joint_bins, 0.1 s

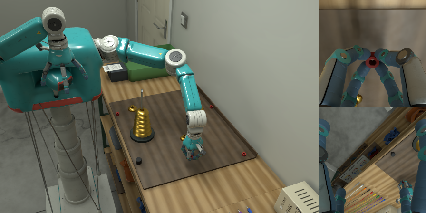R joints 113 16 -50 74 106 -115 0, 352 51 453, 0 0 -100, 0 100 0, 126, tips 0 -73 123, 72 0 123, 0 72 123, -72 0 123. L joints 66 71 -86 68 -80 66 -35, 498 515 64, 0 0 -100, 72 -70 0, 13, tips 0 13 123, 13 0 123, 0 -13 122, -12 0 123. Torso joints 532. Base. Camera 1285 54 998, -75 29 -60, 34 94 3

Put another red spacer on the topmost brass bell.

128 128 128 128 128 128 128 255 128 128 128 128 128 128 128 128 128 128 128 128 135 134 130 138 128 135 134 1 128 128 128 128 128 128 128 128 128 128 128 128 128 128 128 128
